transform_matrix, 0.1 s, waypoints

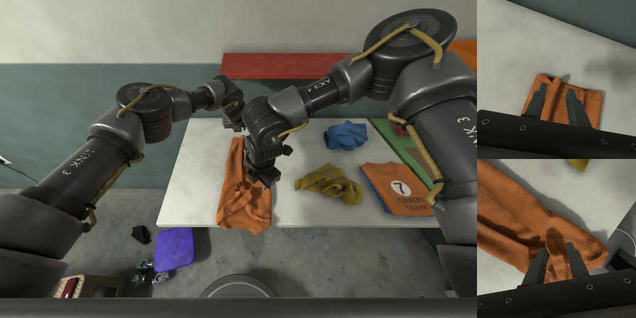R 452 -76 903, 15 -8 -99, -76 -65 -7, 33. L 751 -6 899, 53 -12 -84, -1 -99 13, 33. Base. Head 0 49. Camera 128 0 1394, 66 0 -75, 0 -100 0
right matrix: 0.632 -0.759 0.154 0.452 -0.759 -0.647 -0.076 -0.076 0.157 -0.069 -0.985 0.903; gripper: 0.033
left matrix: 0.847 -0.014 0.532 0.751 0.056 -0.992 -0.115 -0.006 0.529 0.128 -0.839 0.899; gripper: 0.033
base: 0.000 0.000 0.000
head: -0.002 0.850

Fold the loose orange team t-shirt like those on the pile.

right matrix: 0.576 -0.808 0.121 0.451 -0.807 -0.586 -0.072 -0.081 0.129 -0.056 -0.990 0.905; gripper: 0.035
left matrix: 0.875 0.070 0.479 0.734 0.133 -0.986 -0.100 0.007 0.466 0.151 -0.872 0.903; gripper: 0.035
head: -0.005 0.849
